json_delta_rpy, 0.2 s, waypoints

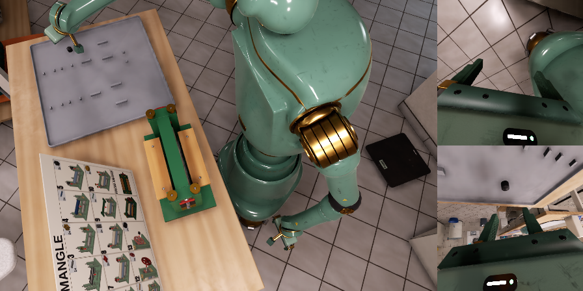R 647 -543 946, 35 -57 -74, 85 53 -1, 52. L 75 344 423, 1 1 -100, 0 -100 -1, 110. Base. Camera 402 422 1765, -15 -39 -91, -94 35 1

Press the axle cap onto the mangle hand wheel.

{"right": {"position": {"x": 0.7, "y": 1.7, "z": -14.4}, "rotation": {"roll": -0.1, "pitch": -0.2, "yaw": 0.1}, "grip": 0.27}, "left": {"position": {"x": -0.3, "y": -0.5, "z": 0.4}, "rotation": {"roll": -0.3, "pitch": 0.6, "yaw": 0.0}}}
